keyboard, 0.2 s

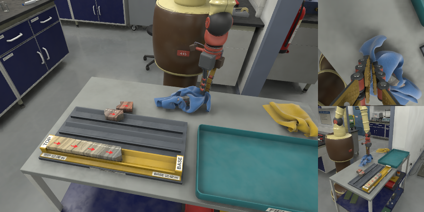R 202 497 659, 0 100 0, -63 0 -78, 2. Base. Camera 583, 2 67 74, 100 -3 0

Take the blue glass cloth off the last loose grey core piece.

> z40
